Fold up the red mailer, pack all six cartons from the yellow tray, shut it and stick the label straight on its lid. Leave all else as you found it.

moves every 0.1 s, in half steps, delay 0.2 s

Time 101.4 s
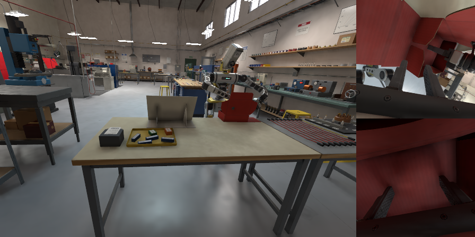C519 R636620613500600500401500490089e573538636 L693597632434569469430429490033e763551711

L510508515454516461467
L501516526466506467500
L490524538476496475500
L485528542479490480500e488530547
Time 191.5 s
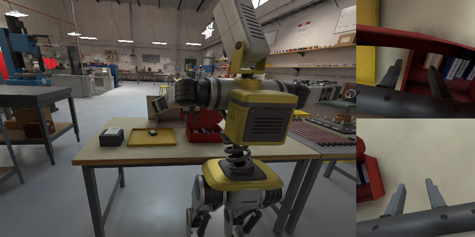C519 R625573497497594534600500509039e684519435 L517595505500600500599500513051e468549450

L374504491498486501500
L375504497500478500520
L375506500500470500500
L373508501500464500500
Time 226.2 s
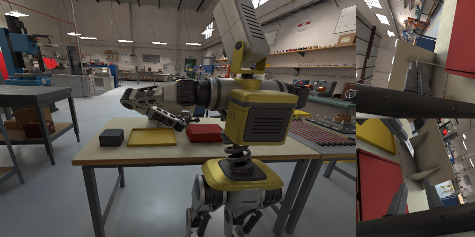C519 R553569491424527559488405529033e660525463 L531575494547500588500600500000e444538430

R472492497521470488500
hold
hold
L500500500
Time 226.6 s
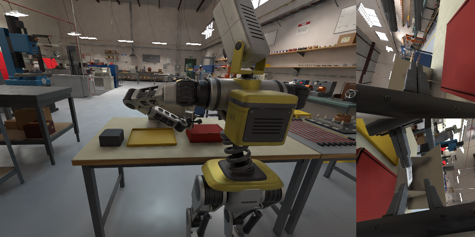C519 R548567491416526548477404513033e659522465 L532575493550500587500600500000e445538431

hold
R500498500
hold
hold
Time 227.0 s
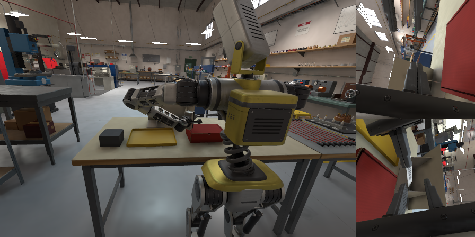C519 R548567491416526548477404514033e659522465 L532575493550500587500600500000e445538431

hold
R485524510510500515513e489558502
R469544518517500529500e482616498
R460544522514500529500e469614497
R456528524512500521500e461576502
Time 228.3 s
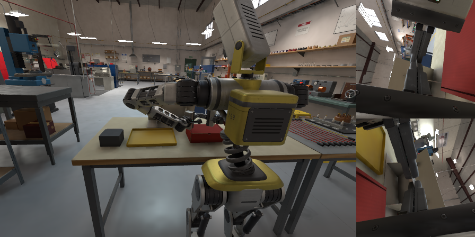C519 R533575499413500550500400499000e647546467 L532575493550500587500600500000e445538431

hold
hold
hold
L489502481
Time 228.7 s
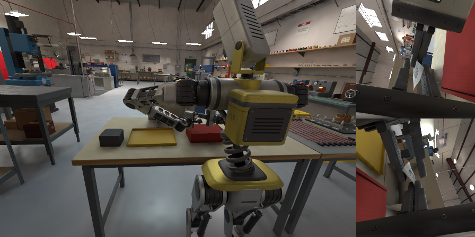C519 R533575499413500550500400500000e647546467 L532575494550500587500600501026e445538431

L471500450e471502445
L464496447493492493500e469502439
L468488473480478485500
R509504499497510499500 L478486507468466478507
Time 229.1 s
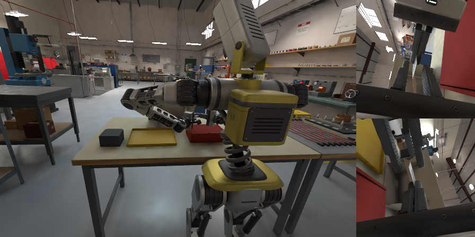C519 R533575500413500550500400499000e647546467 L528575487549501587500600499026e441538423

R525510498497526499500 L486492533463458474500
R538514496499536498500 L491494544461456473500
R543518495499540498500e496526491 L494492545459456472500
R543518495497540499500e492528491 L496490534459456472500
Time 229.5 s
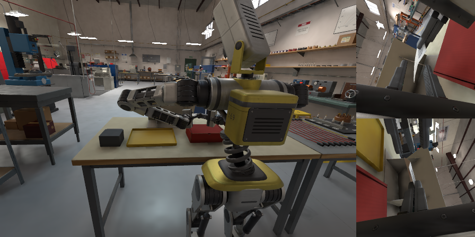C519 R538577499423501563499400501000e647548465 L524573491522520596524594475033e444539428

R540516495497540499500 L499486517457456471500e542486563
R542516494499540498500 L505486511457456471500e547484563
R540514492499540498500 L516494516458456473500
R543514493499540498500 L527504523458454473500
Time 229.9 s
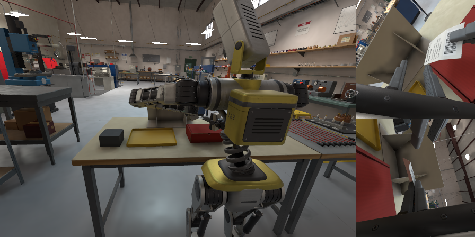C519 R546580498442503582499400503000e645555463 L523570496501544590550578462033e453536442

R543516493497540499500 L539512522459454472500
R543516493497540499500 L545516520459456472500
R544516490499540498500e470536484 L548516518459456472500
R533512492500532500500 L551516519458456473500e572498539
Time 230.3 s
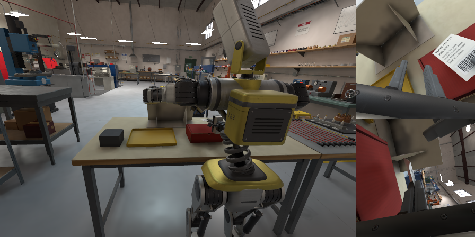C519 R557584495473505596499400505000e640565459 L532571501484574565580548465033e470539455

R516506494 L551516519459458472500e567480535
L554512519461458471500e558472529
R500500500 L554510519459456472500e562484524
L554508519459456472500e568498519
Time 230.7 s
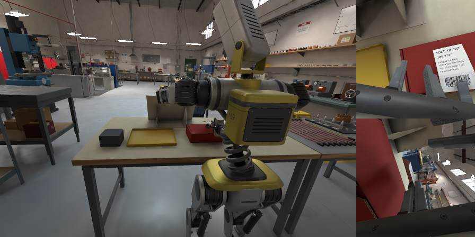C519 R562586494487505599500400505000e637568457 L542574505484592537595524481033e485536462

L556510518459456472500
L543508514470466477500
L519506507486484490500
hold
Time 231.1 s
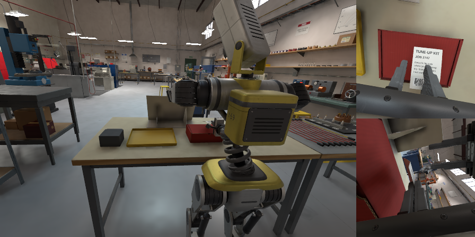C519 R562586494487505599500400505000e637568457 L555576509499600501599501512033e499536465

L498500501
hold
R498512501496502498500
R493536500491504497500
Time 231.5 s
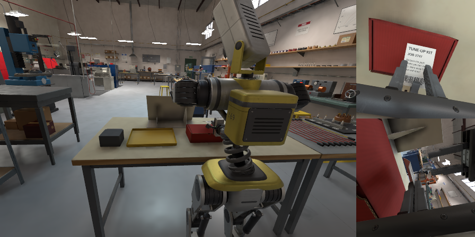C519 R561586494487505599500400505000e637568457 L555577509500600500599500513033e500536465

R493550500487504499500 L501518504
R496550501484502498500 L504548514
R498536501487500499500 L508570519
R499516498493500500500 L507574517
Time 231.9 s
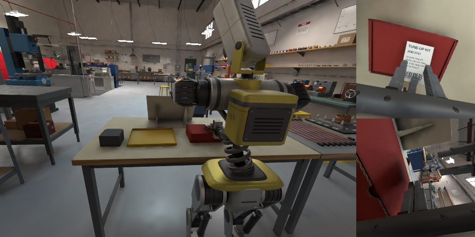C519 R560595494489514598498401514000e635571455 L556581510500600500599500513033e501538465

L503568512
L501564509
L500554507
R501500502 L501542504502500499500
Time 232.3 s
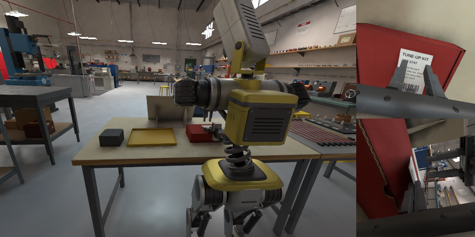C519 R560597494489517598498402517000e635572455 L557597513500600500599501513033e505544464

L500528500
L500516500
R502500499500500500514
R502500499500500500509
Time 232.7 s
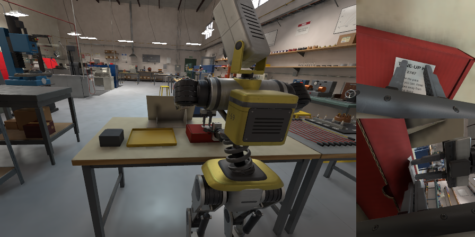C519 R560597494489517598498402517000e635571455 L557601514500600501599500513033e506546463

R500500500
hold
R501498487
R506492462e499504496
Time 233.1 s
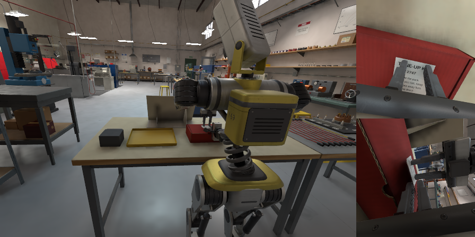C519 R560597494489517598498401517008e635572455 L557601514500600501599500513033e506546463

R520486451
R539484457e536508478
R563486475e568500472 L500504493
R584486497500498500500 L501482480
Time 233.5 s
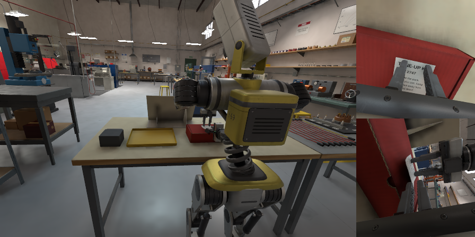C519 R565594485489517598498402517008e639573452 L557601514500600501599500513033e506546463

R594484507 L505476468e476496499
R597482508 L504494466e479504497
R598482509500500500500 L504520473e487512494
R597482512 L501530487e497514495
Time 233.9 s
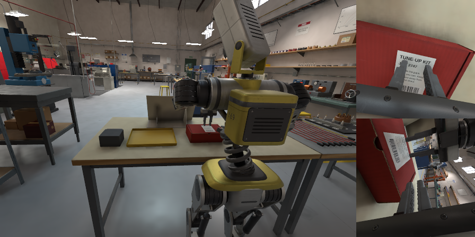C519 R582591484488518598498402518008e660564447 L557598509500600501599500513033e501547462

R595476513497500499540 L501522497
R595472513494500499540 L500516500
R573478512496500501538 L500504493
R533490507 L503482479
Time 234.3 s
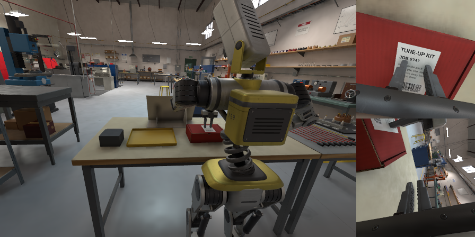C519 R603586486488519597497402519032e680547435 L558602507500600501599500513033e501548462

L505476468
L505494468
L503520476
L502530489
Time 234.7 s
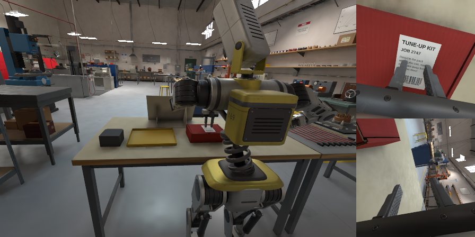C519 R610584487487521597498402520055e683543431 L558599502500600501599500513033e498549461

L501524497
hold
L500504493
L501480480
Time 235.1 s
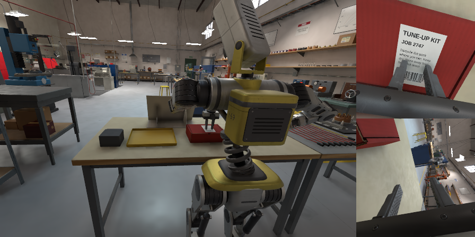C519 R610583487488520597498402520055e683543432 L559602500500600501599500513033e498551461

L503476469
L505496468
L504520473
L502528489
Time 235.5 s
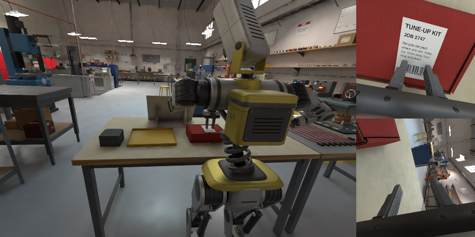C519 R610584487488520597498402520055e683543432 L559599495500600501599500513033e496551460

L501524497
hold
hold
hold
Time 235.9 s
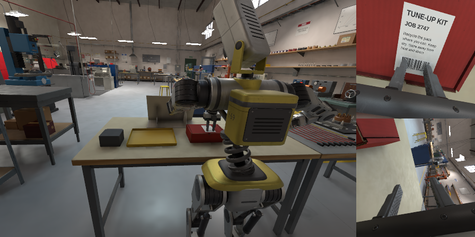C519 R610583487488520597498402520055e683543432 L559602492500600501599500513033e495553459

hold
hold
hold
R501502504
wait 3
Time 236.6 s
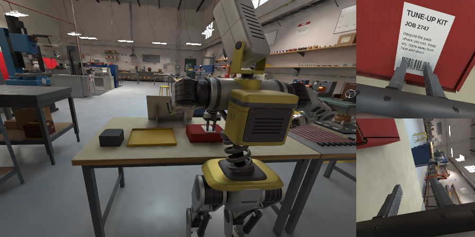C519 R610584487488520597498402520055e683543432 L559602492500600501599500513033e495553459

L497472499
L492430498e489466512
L470410498e470452513
L446418495500500500540e447444507
R500500500499500498500 L431428493500500500540e430436499
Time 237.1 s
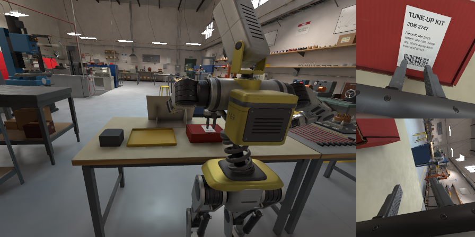C519 R610584488488520597498402520055e683543432 L558592492500600501599500513033e492547461

L423434493498500501540e427436491
L421438493497500499522e427432484
L427442491e435446478
L455464494
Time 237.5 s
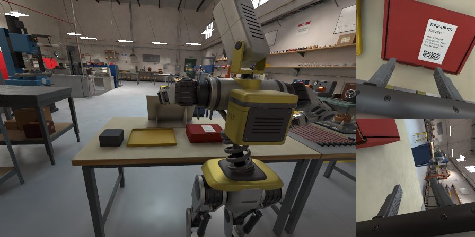C519 R610584487488521597497402521055e683543432 L542577491500600501599500513087e476533459

hold
hold
L501500502
hold
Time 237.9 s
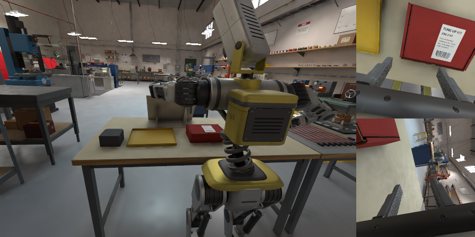C519 R610584487488521597497402521055e683543432 L534570490501600500599499513088e471530458

hold
hold
hold
hold
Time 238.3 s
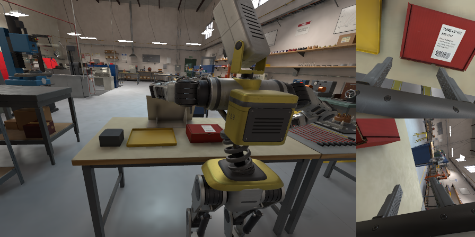C519 R610584487488521597497402521055e683543432 L534570490500600500599500513088e471530458

hold
hold
hold
hold
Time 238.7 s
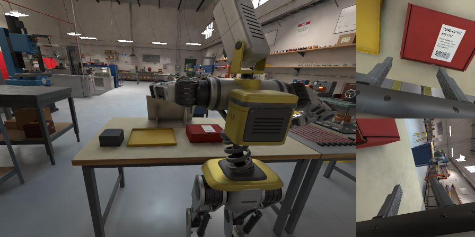C519 R610584487488521597497402521055e683543432 L534570490500600500599500513088e471530458

done
